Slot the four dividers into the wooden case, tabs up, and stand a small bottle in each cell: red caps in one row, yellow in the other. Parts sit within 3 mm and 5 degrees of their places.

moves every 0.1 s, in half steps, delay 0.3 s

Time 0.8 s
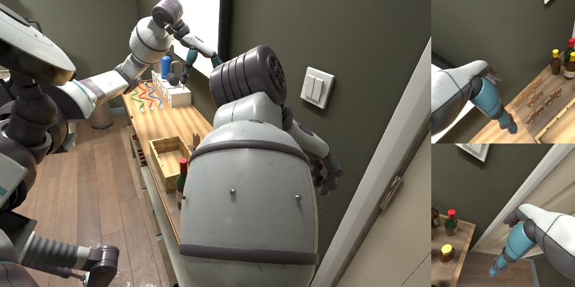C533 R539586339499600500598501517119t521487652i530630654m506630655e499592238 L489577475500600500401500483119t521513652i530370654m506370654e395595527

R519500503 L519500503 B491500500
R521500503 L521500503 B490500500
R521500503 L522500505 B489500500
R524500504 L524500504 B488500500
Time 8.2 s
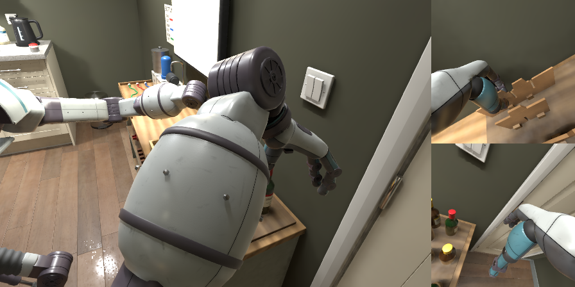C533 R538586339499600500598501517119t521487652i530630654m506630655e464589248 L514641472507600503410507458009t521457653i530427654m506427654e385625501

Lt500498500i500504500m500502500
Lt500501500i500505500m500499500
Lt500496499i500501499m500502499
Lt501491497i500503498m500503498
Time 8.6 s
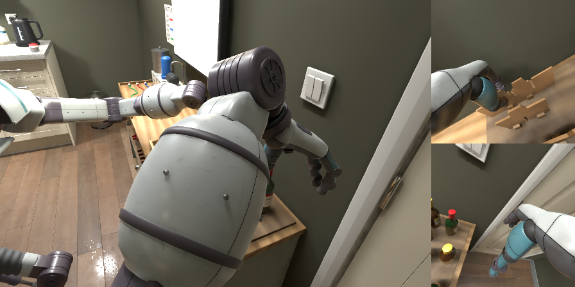C533 R538586339499600500598501517119t521487652i530630654m506630655e464589248 L514641472507600503410507458002t521454654i530431655m506432655e385625501

Lt501487496i500504497m500504498
hold
Lt501490497i500506498
L500492500
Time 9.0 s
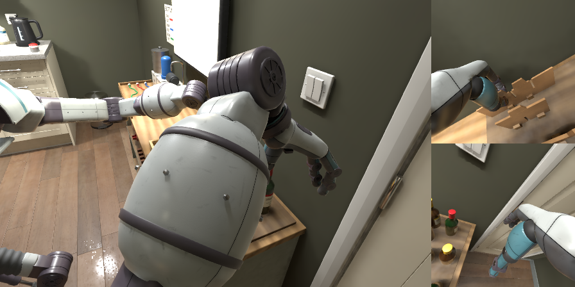C533 R538586339499600500598501517119t521487652i530630654m506630655e464589248 L514641472507600503410507458001t521453653i530432654m506432654e385625501

L500480500
L498458499
L493432498e512472505
L482410494e511462510
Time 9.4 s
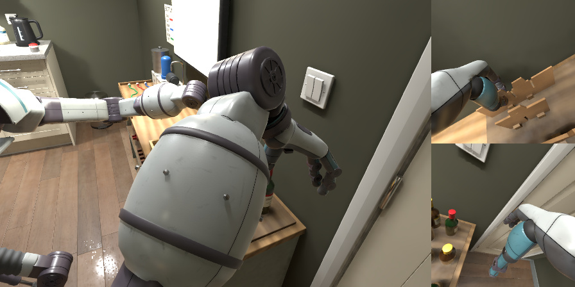C533 R539586339499600500598501517119t521487652i530630654m506630655e464589248 L514640472506600503410507458000t522452653i530432654m506432654e385625501

L468400487498500499500e507460511
L452404481
L435414473
L419438465498500500500
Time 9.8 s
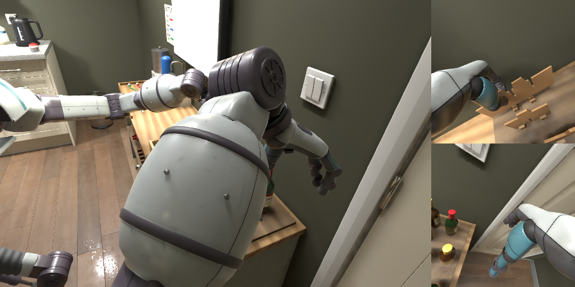C533 R539586339499600500598501517119t521487652i530630654m506630655e464589248 L511625471507600503410508458000t522452653i530432654m506432654e387617503

L409460457496498501500
L401482451e456488523
L399494449498500500500
L397506452
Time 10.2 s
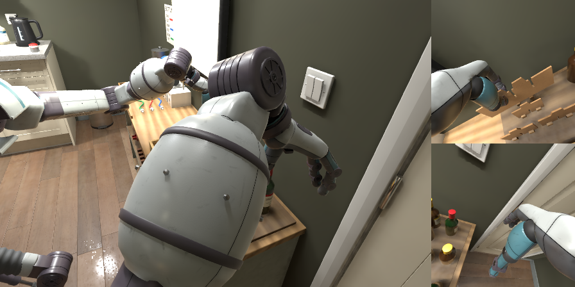C533 R539586339499600500598501517119t521487652i530630654m506630655e464589248 L499610465509600502410509457000t522452653i530432654m506432654e384613505

L399514451497500503500
L409522457497500503500
L423528466
L444530475
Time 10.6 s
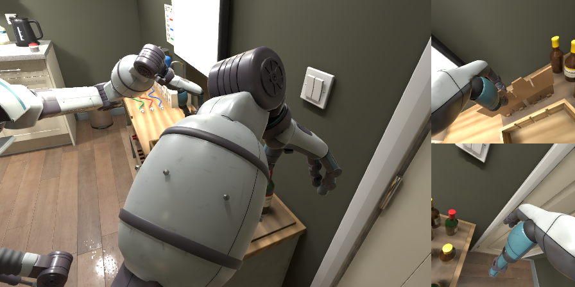C533 R538586339499600500598501517119t521487652i530630654m506630655e464589248 L475608454510599501410509457000t522452653i530432654m506432654e371612511

L467528484497500503500
L485522491
L495518497
L498512500
